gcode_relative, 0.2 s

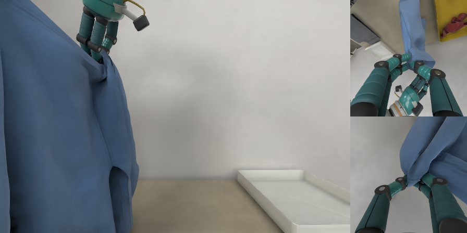R 509 183 460, 57 50 -66, -80 16 -57, 0, tips 0 -3 145, 12 13 147, -12 11 147. L 317 184 463, 47 -29 -84, 50 87 -2, 0, tips 0 8 145, 12 -4 146, -12 -3 146. Base. Head 0 3. Camera 200 0 328, 100 0 -5, 0 -100 0

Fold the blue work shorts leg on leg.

T1 G91 G1 X0.7 Y-24.2 Z-16.4 A-2.4 B1.4 C-0.6 S0.0
T2 G91 G1 X-0.8 Y-23.6 Z-17.0 A0.3 B1.6 C0.0 S0.0
